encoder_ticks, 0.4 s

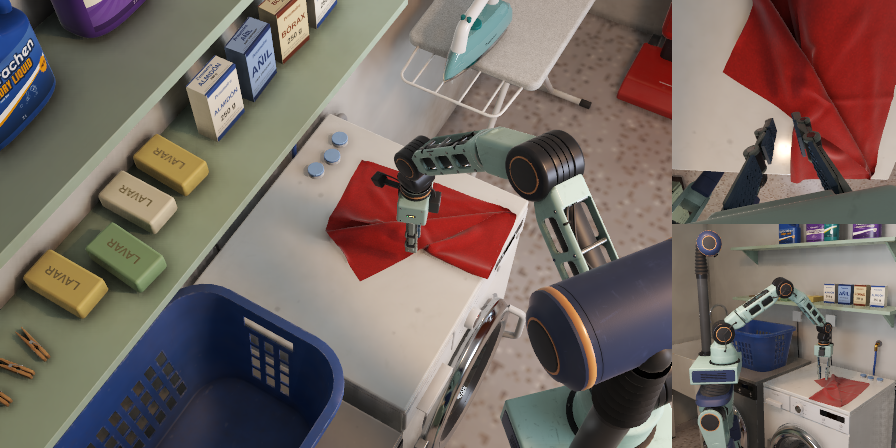R joints -11 50 13 87 -14 44 -34, 556 189 927, 0 0 -100, 90 -44 0, 28. Torso joints 458. Camera -382 515 2478, 55 -9 -83, -23 -97 -4
1920,2622,2193,3043,1884,2548,1662,28,458

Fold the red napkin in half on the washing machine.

1823,2660,2205,2981,1875,2575,1706,28,458
